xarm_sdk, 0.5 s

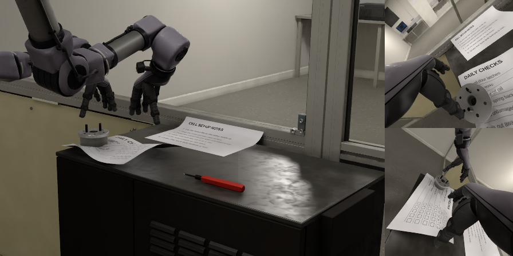R 547 -75 125, 1 1 -100, 32 95 1, 96, tips 15 -12 123, 26 105 124, 5 106 125, -16 106 122, -40 102 103. L 601 168 92, 0 0 -100, -100 0 0, 96, tips 15 12 123, 26 -105 124, 5 -106 125, -16 -106 122, -40 -102 103. Base. Camera -658 -1195 515, 76 60 -25, 63 -78 1
right.set_servo_cartesian([546.6, -74.5, 124.7, 179.2, 0.3, 161.4])
right.set_gripper_position(850)
right.move_thumb(15.1, -12.0, 123.1)
right.move_index(25.9, 105.5, 124.4)
right.move_middle(5.0, 106.2, 125.3)
right.move_ring(-16.1, 106.2, 121.7)
right.move_little(-39.7, 102.0, 103.2)
left.set_servo_cartesian([600.8, 167.9, 91.6, 180.0, 0.0, -90.0])
left.set_gripper_position(850)
left.move_thumb(15.0, 12.0, 123.1)
left.move_index(25.9, -105.4, 124.4)
left.move_middle(5.0, -106.2, 125.3)
left.move_ring(-16.1, -106.3, 121.7)
left.move_little(-39.7, -102.0, 103.2)
base.move(0.0, 0.0, 0.0)

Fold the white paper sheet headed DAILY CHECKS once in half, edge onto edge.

right.set_servo_cartesian([546.7, -72.3, 119.4, 179.2, -0.1, 161.3])
right.move_thumb(15.0, -11.9, 123.1)
right.move_index(25.9, 105.4, 124.4)
left.set_servo_cartesian([589.9, 160.9, 89.3, 180.0, 0.0, -100.6])
